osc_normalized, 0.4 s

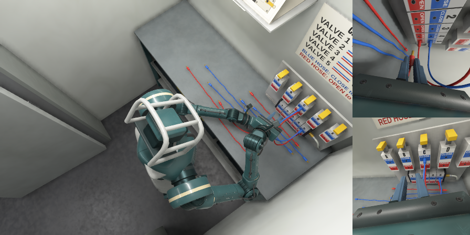R 528 -46 348, 81 39 -44, 44 -90 0, 21. L 572 -26 74, 77 -60 -22, 0 -34 94, 12. Base. Camera 104 -274 1393, 1 36 -93, 93 -34 -12

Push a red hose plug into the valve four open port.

[0.000, 0.000, 0.000, 0.000, 0.000, 0.000, 0.61, 0.369, -0.242, 0.017, -0.113, 0.083, 0.031, 0.99, 0.000, 0.000, 0.000]
